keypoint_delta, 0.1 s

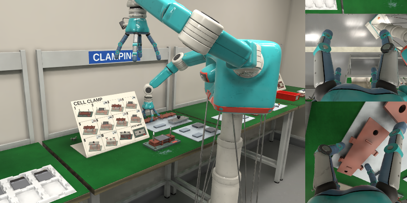R -22 583 1750, 0 100 0, 53 0 -85, 70, tips 0 -42 123, 94 0 111, 0 42 123, -94 0 111. L -51 77 907, 0 100 0, 7 0 100, 126, tips 0 73 123, 73 0 123, 0 -73 123, -73 0 123. Base. Camera 614, 0 25 97, 100 -2 0

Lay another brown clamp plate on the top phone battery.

R500506500503500496498500504t500500500i503500497m500500500r497500497 L500500500500499500500500500 B500500500
